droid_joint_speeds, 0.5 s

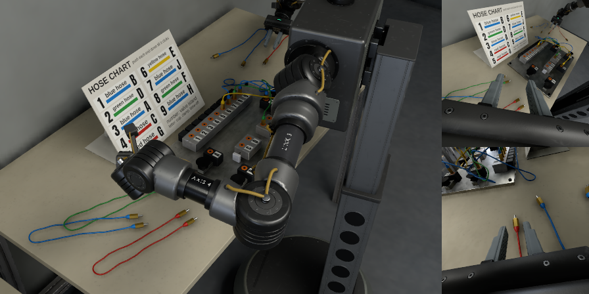R joints 48 62 -113 31 -1 94 -149, 371 -590 55, 7 86 -50, 100 -8 0, 28. L joints 129 101 -123 111 -58 44 -133, 385 436 329, 30 -81 -50, -94 -34 0, 40. Torso joints 872. Base. Camera -114 1291 1232, 26 -70 -67, -93 -36 1

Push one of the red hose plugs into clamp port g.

[-0.07, -0.01, 0.06, 0.23, 0.02, -0.27, 0.01, 0.74, 0.00, 0.00, 0.00, 0.00, 0.00, 0.00, 0.00, 0.63, 0.000, 0.000, 0.000, 0.000]
